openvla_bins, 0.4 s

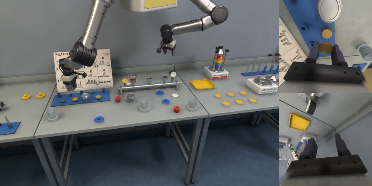R 215 -292 1337, 24 59 77, -83 -28 48, 53. L -454 -36 1255, 1 85 52, -18 51 -84, 38. Base. Camera 732, -1 -85 -52

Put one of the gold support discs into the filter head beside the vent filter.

128 128 128 128 128 128 145 191 107 136 128 128 128 77 128 128 128
